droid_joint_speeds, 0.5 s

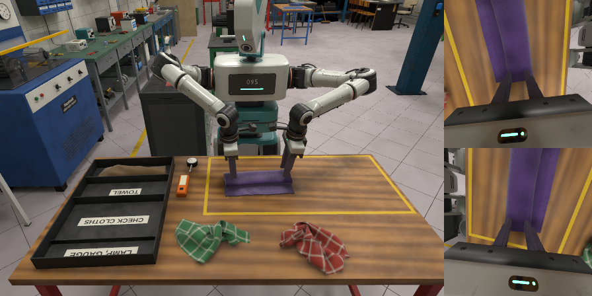R joints 119 20 -128 95 -52 64 -38, 436 -89 884, -14 7 -99, 99 4 -14, 35. L joints 105 33 -108 99 -70 78 -26, 430 116 884, -14 -9 -99, -99 -4 14, 36. Torso joints 308. Base. Camera 1299 -106 1535, -85 -2 -53, -1 100 -2

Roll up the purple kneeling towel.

[0.23, 0.18, 0.00, 0.94, -1.04, -0.43, 1.11, 0.69, 0.21, 0.18, -0.16, 0.92, -0.78, -0.32, 0.86, 0.69, 0.003, 0.000, 0.000, 0.000]
